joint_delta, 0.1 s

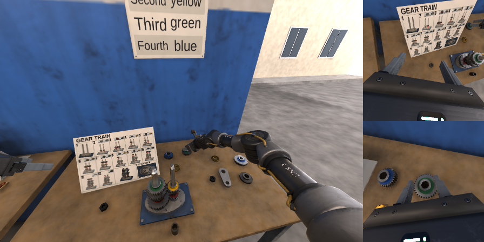R joints 80 21 -113 52 -18 2 -81, 798 -192 831, 61 35 -71, 50 -87 0, 52. L joints 138 76 -120 122 -61 3 -66, 515 409 1115, 59 -27 -77, -41 -91 0, 88. Torso joints 727. Base. Head -11 30. Camera 140 -18 1448, 85 -17 -50, -20 -98 0

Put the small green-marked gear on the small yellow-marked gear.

R484488499470512511493500 L500499500500501500500500 B500500500
